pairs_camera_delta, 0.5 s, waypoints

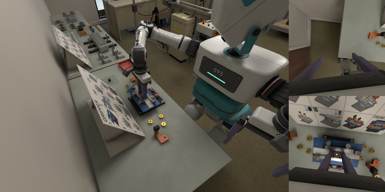R -10 -11 800, 5 68 73, -50 -61 61, 39. L 324 180 418, 5 68 73, -70 -50 51, 128. Base. Camera 651, -5 -68 -73

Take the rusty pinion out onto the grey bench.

R: position x=+0 y=+0 z=+0 rotation rx=+0.4 ry=-0.1 rz=+0.0 grip=-39 | L: position x=+0 y=-1 z=+0 | base forward=+0 left=+0 turn_left=+0.0
